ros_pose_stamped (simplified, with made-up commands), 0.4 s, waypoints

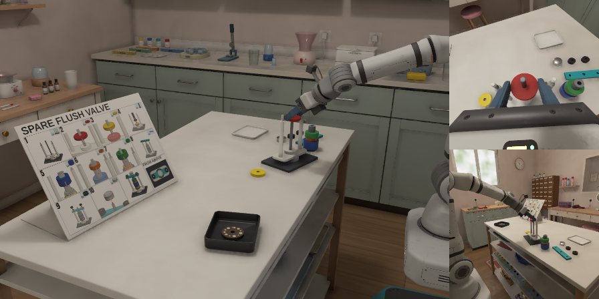R 569 -8 172, 68 -29 -67, -39 -92 0, 53. Base. Camera 261 1426 597, 34 -87 -35, -93 -36 0
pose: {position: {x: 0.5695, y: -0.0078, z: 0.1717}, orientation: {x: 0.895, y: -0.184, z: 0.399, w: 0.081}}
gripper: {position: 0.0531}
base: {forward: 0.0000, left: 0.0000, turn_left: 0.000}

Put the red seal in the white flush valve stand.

pose: {position: {x: 0.5695, y: -0.0076, z: 0.1617}, orientation: {x: 0.895, y: -0.184, z: 0.399, w: 0.081}}
gripper: {position: 0.0437}
